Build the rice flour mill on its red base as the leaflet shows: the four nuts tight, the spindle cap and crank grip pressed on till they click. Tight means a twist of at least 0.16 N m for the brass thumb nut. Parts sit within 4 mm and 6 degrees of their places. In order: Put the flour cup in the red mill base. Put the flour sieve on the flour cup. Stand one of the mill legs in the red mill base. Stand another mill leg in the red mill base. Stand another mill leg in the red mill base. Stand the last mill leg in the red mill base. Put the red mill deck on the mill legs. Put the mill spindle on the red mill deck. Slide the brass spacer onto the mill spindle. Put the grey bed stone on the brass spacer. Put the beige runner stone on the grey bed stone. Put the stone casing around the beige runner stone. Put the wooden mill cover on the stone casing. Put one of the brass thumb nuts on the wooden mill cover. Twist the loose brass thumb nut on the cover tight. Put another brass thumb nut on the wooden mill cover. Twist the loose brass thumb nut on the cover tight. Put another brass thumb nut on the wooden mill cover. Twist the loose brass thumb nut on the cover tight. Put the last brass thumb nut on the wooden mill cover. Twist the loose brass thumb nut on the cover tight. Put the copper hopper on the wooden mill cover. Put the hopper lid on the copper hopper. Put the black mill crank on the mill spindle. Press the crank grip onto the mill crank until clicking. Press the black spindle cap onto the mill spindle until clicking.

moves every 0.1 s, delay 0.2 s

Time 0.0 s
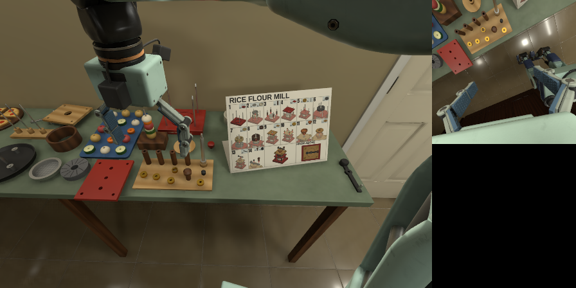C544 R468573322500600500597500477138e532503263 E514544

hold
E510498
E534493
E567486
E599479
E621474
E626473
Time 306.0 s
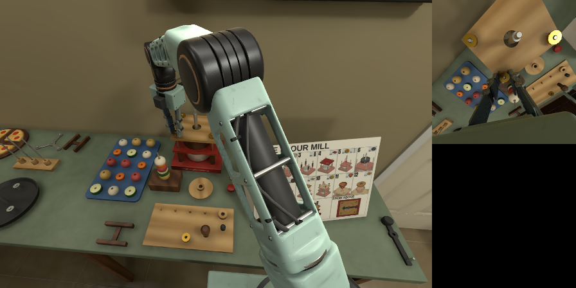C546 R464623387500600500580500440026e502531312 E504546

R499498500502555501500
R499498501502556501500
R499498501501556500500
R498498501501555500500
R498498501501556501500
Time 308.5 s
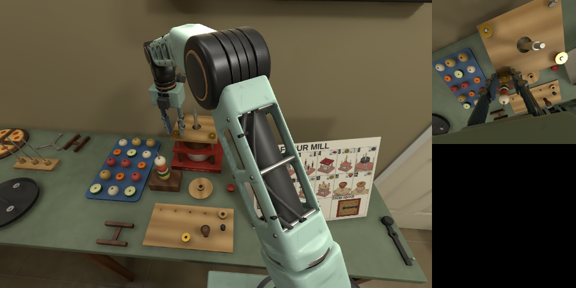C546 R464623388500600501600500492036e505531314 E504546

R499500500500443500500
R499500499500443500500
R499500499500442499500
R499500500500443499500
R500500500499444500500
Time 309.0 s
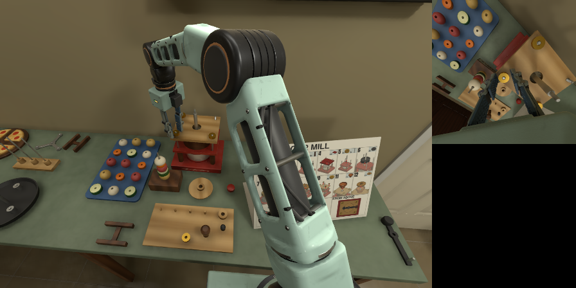C546 R463623388500600501552499585036e511531317 E504546

R500500499499443500500
R500501499500442499500
R500500499500443499500
R500500499500443500500
R501500499500442500500
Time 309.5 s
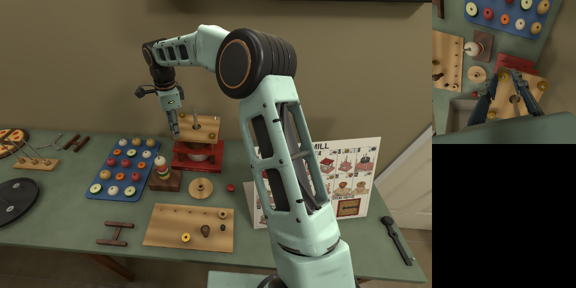C546 R463623388500600501449499586036e517533321 E504546

R501501499500447500481
R500500500500463500500
R500500500500488500500
R499500500500519500500
R498500500500545500500
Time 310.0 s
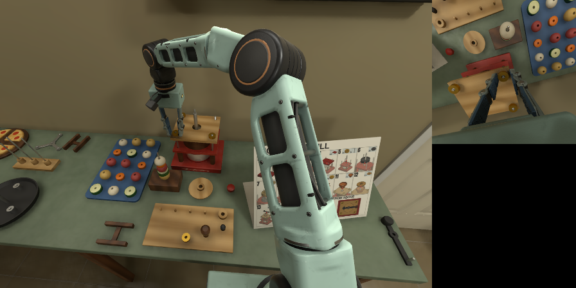C546 R464623387500600501400500507029e522535324 E504546

R498500500500556501500
R497500501500559501500
R497500501500559501500
R497500501501558501500
R497499502501558500500
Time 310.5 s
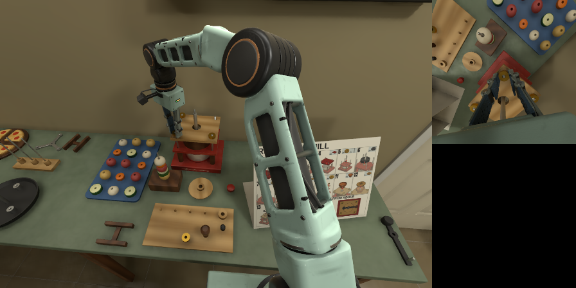C546 R464623387500600500432500573025e518534322 E504546

R497499502501557501500
R497499503501558501500
R497499503501558501500
R498499503502559501500
R498499504502559501500
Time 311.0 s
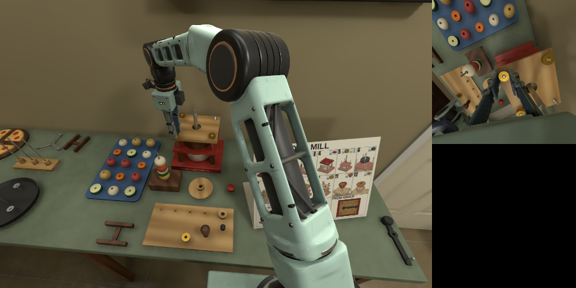C546 R464623387500600500533500595025e512532318 E504546

R499499504502559501500
R499499504502559501500
R499499504502558500500
R500499504502559500500
R500499503502558500500
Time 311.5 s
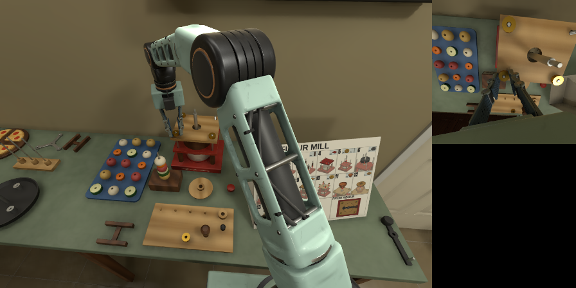C546 R464623387500600500599500515025e506531315 E504546

R501498503502558500500
R501498503502559500500e493498494
R501498502502558500500
R501498502502558501500
R501498501501555501500
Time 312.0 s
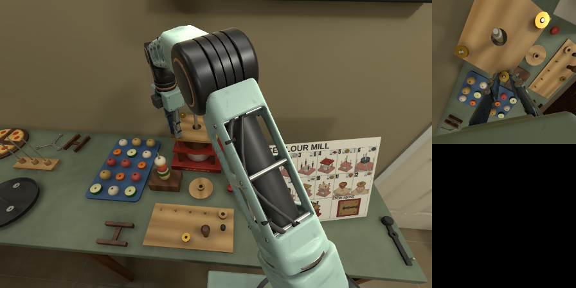C546 R464623387500600500558500419025e501531311 E504546

R500498501501536500500
hold
R500499502501503500500
hold
hold
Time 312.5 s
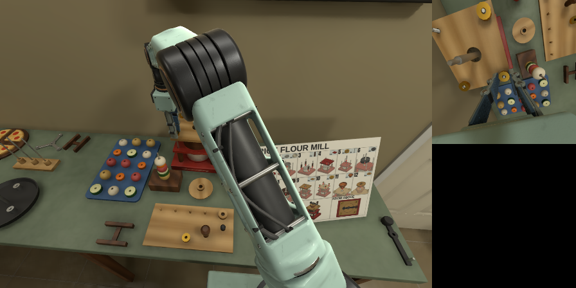C546 R464623387500600501489501401027e497531309 E504546

R500499501500514500500
R500499501501527500500
R500499501501520500500
R500499501501507500500
hold
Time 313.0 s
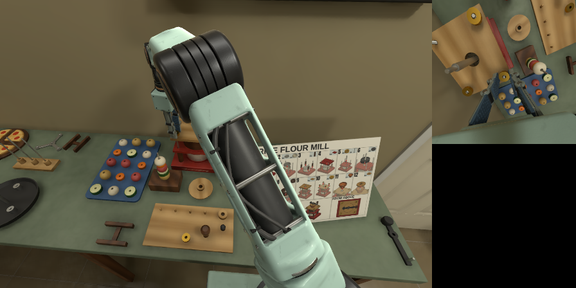C546 R464623387500600500468500405026e496531308 E504546

hold
R500499501500515500500
R500499501501527501500
R500499501501520500500
hold
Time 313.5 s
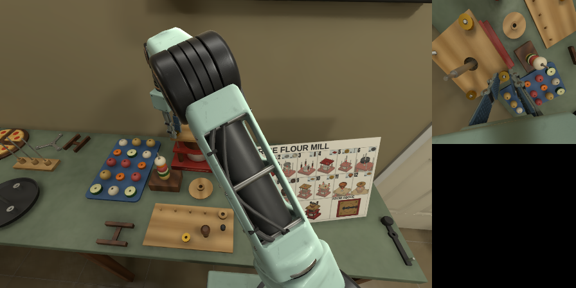C546 R464623387500600500455500411026e495532308 E504546

hold
R501499501501502500516
hold
R500499501500501500500
hold
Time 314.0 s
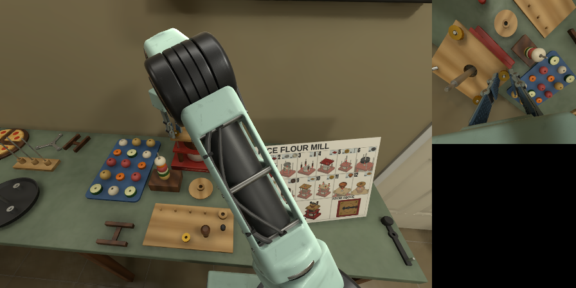C546 R464623387500600501440501420028e494532307 E504546

R500501499
hold
hold
hold
R499491500500500500505
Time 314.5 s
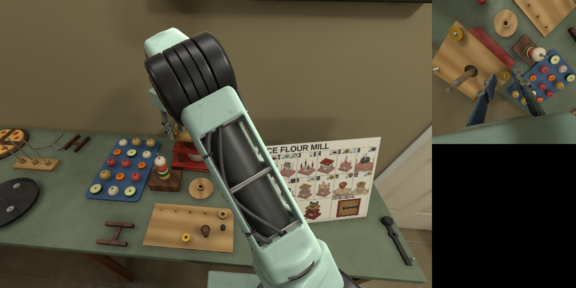C546 R464623387500600501440501420043e494532307 E504546

R499481499
R501477496500499500500
R502479491500498499497
R503486479499496499500
R504495467499495499500
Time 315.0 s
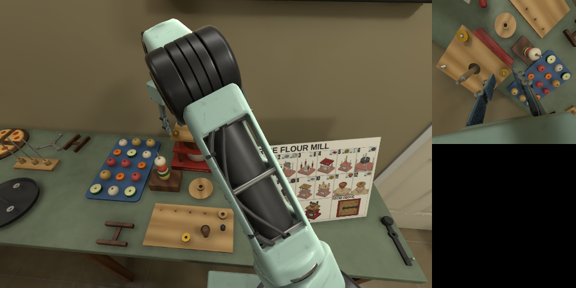C546 R464615386500600501440501420048e495530306 E504546

R507499455499493498500
R509499445499491496500
R510499440498490496500
R510500440498490497500
R509503446498491497500
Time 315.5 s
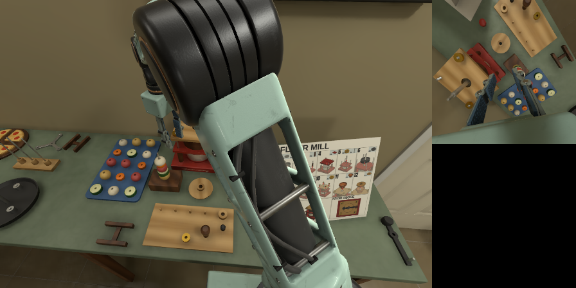C546 R467613363504600500451502413045e500517291 E504546

R508509449498491496500
R507523452497490496500
R507536454497489496500
R507544457498489496500
R506548460498489496500
